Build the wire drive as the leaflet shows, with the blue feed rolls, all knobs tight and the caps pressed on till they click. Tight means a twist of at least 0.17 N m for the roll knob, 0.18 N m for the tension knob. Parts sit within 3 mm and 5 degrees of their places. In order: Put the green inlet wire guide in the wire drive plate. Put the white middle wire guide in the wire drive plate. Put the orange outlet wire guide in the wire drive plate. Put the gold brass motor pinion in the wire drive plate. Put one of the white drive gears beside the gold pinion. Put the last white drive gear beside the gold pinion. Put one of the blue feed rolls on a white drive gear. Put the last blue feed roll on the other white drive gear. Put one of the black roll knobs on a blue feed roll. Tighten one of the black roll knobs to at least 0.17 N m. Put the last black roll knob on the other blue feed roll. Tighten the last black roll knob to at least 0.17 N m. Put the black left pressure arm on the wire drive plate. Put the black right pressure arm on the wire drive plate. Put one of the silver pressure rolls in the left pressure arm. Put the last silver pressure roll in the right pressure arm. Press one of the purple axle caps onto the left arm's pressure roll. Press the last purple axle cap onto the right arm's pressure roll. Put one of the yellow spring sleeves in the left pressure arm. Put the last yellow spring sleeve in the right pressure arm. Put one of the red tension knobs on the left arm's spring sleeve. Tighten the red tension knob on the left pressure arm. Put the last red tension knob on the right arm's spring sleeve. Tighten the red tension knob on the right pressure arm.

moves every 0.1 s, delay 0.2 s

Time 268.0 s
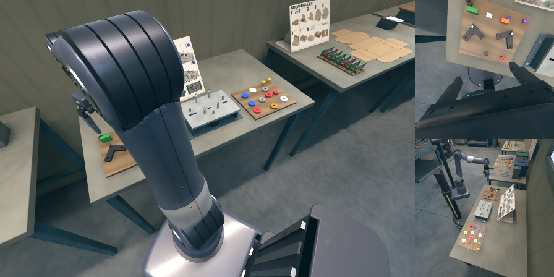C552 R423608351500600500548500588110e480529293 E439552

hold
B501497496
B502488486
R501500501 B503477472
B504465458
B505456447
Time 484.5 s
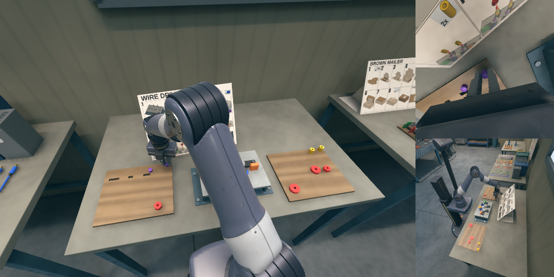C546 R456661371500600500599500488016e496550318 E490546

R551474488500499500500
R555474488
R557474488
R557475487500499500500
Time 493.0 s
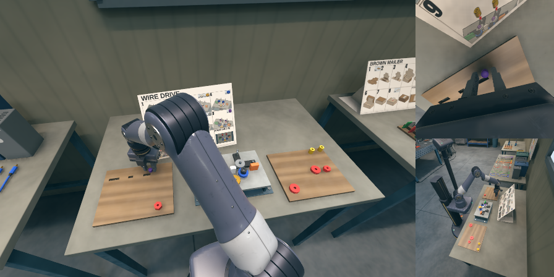C546 R437665366500600500600500490031e485556317 E490546

R501499499500500500469
hold
R501499500
hold
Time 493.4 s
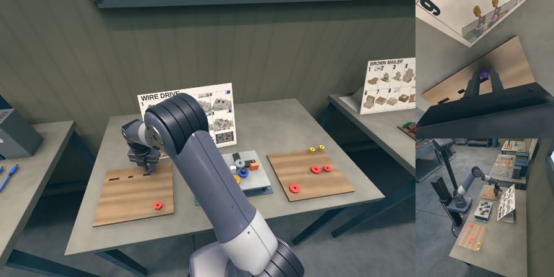C546 R437665365500600500600500490016e485556317 E490546

hold
hold
R502493499
R504486499
R514477498
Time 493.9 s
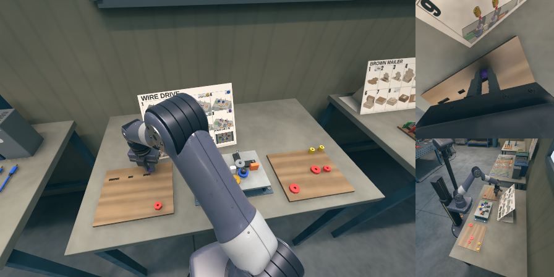C546 R437665366500600500600500490015e486556317 E490546

R525471497
R542471496
R555476496
R562479496
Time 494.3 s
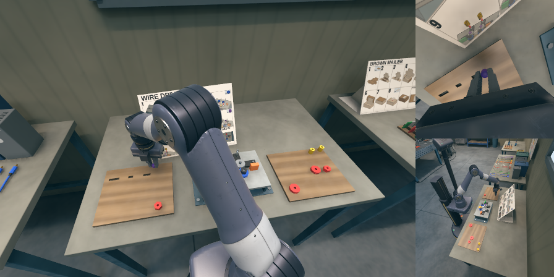C546 R448654365499600500600501490015e495547312 E490546

R563481497
R563483497
R562486496
R563487496
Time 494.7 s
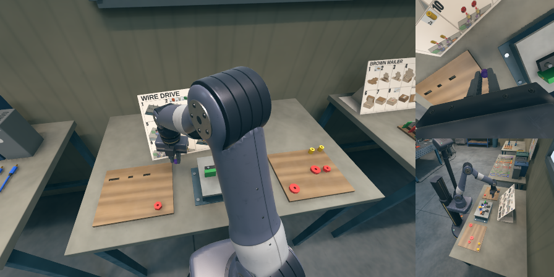C546 R474646364499600500600501490015e511537305 E490546

R562487497
R562486497
R563486496
R561487496
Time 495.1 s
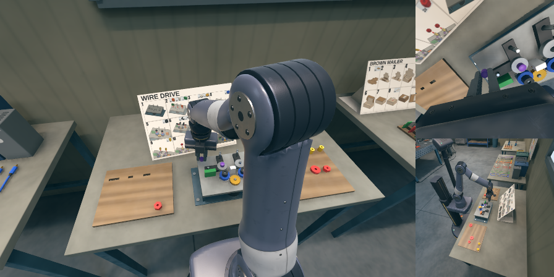C546 R500640362499600500600501490015e523532297 E490546

R557488496
R549493497
R540500498
R526508500
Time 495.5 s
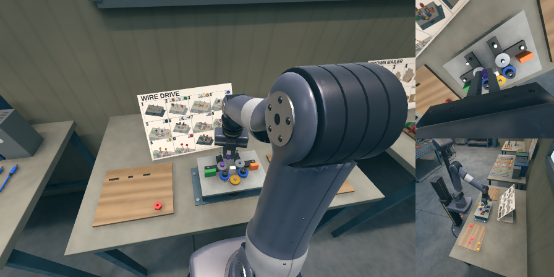C546 R524635360499600500600501490015e530530290 E490546

R514513501
R506512501
R502507500
hold
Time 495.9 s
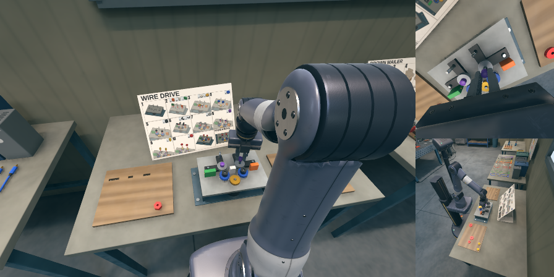C546 R532640360500600500600500490015e532530293 E490546

R500501500
hold
hold
R500501499
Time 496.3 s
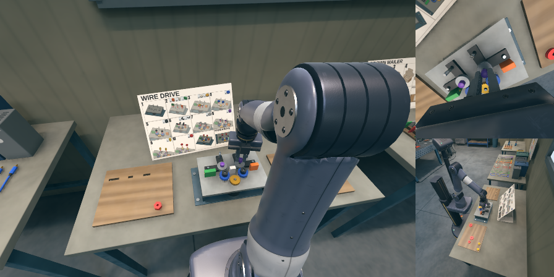C546 R532641360500600500600500490015e532530293 E490546

R501503499
R501505499
R500505499
R500504500
R500503500
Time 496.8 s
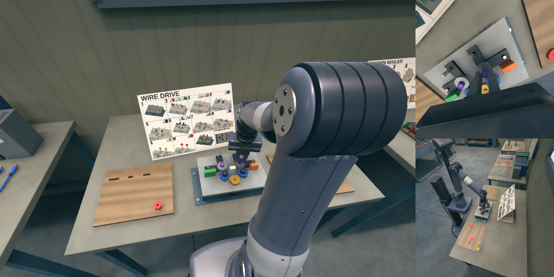C546 R532642360500600500600500490015e532531294 E490546

hold
hold
hold
R501502499
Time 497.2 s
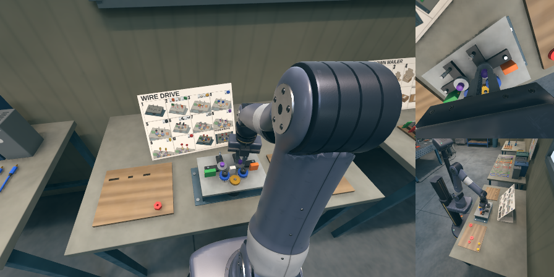C546 R532643360500600500600500490015e532531295 E490546

R501505499
R501507500
R500508500
R500508500
hold
R501505500
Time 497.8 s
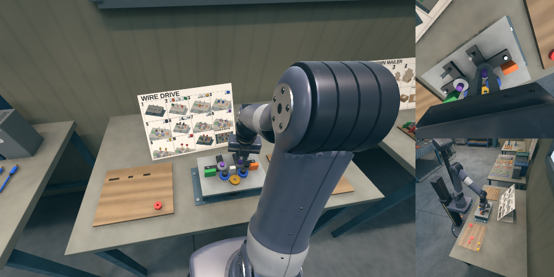C546 R532643356500600500600500491015e532530291 E490546

R501502500
R501500500
R501498500
R501497500
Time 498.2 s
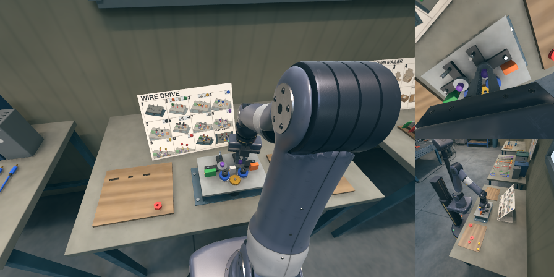C546 R532644360500600500600500490015e532531295 E490546

R500496500
hold
hold
hold
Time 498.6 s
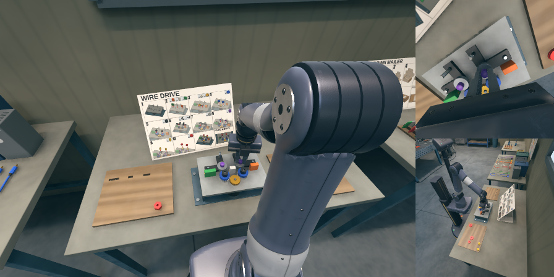C546 R532643360500600500600500490015e532531295 E490546

R501500500
R501501500
R500502500
R500502500500500500515
R501501500500500500508
hold
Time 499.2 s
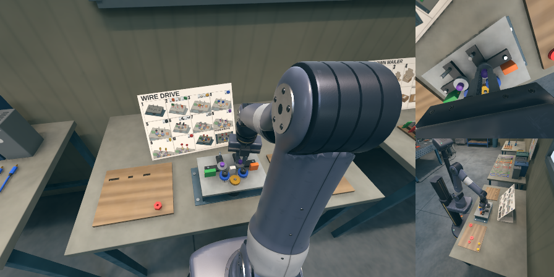C546 R532644360500600500600500490015e532531295 E490546

R500500499
hold
hold
hold
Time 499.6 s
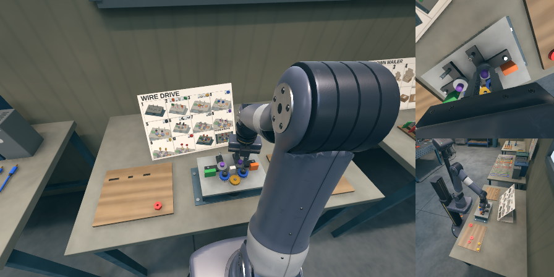C546 R532644360500600500600500490023e532531295 E490546

R501494500
R504489501
R513485504
R524484508
R539489513
